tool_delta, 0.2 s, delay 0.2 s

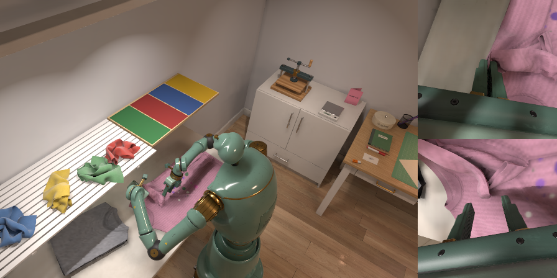R -130 1434 989, -36 89 -26, 50 43 75, 45. L -276 1389 982, -5 72 69, 80 44 -40, 3. Base. Camera 2302, 5 70 71, 100 -8 0

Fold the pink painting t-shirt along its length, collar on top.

R503498506500500500500 L500500500500500500502 B500500500
